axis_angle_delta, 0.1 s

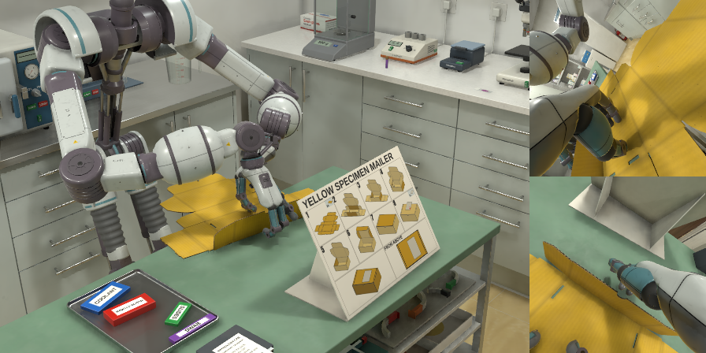R 682 -39 919, -34 1 -94, 92 -18 -34, 0, tips 83 118 99, 33 101 130, 6 105 137. L 586 52 905, 43 -12 -90, 17 98 -5, 40, tips 21 -27 153, 29 -88 154, 5 -89 154. Base. Camera 1962 -1328 1905, -63 65 -42, 72 69 -2

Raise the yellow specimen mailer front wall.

right position: -0.1 -0.8 0.8; rotation: -0.20 0.98 0.00 0.1; thumb: 0.0 0.0 0.0; index: 0.0 0.0 0.0; middle: 0.0 0.0 0.0
left position: 0.1 0.2 -0.6; rotation: 0.98 -0.02 0.19 0.8; gripper: 3.9; thumb: -0.1 0.0 0.0; index: 0.1 0.3 0.0; middle: 0.0 0.0 0.0
base: 0.0 0.0 0.0
